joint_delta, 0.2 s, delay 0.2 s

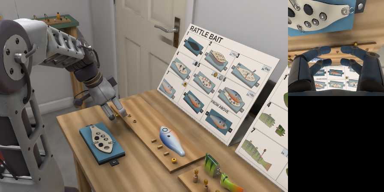R joints -53 -13 131 -29 52 -15, 605 219 62, 43 -5 -90, 11 99 -1, 22, tips 18 -19 130, 18 19 130, -18 18 131, -18 -19 131. Torso joints 175. Camera 292 -506 589, 43 75 -50, 87 -49 0

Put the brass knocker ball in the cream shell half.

R460588477358418607499i500500501m500501500r500500500
